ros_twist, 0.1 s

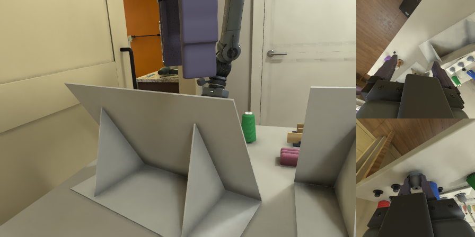R 80 -666 30, 30 23 -93, -60 80 0, 31. L 319 -25 330, 0 0 -100, 0 -100 0, 94. Base. Camera 382 242 355, -18 -93 -31, -98 21 -6

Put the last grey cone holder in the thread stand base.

right_twist: {linear: {x: 0.010, y: 0.003, z: 0.176}, angular: {x: 0.00, y: 0.00, z: 0.00}}
right_gripper: {position: 0.000}
left_twist: {linear: {x: 0.000, y: 0.000, z: 0.000}, angular: {x: 0.00, y: 0.00, z: 0.00}}
left_gripper: {position: 0.094}
cmd_vel: {linear: {x: 0.000, y: 0.000}, angular: {z: 0.00}}
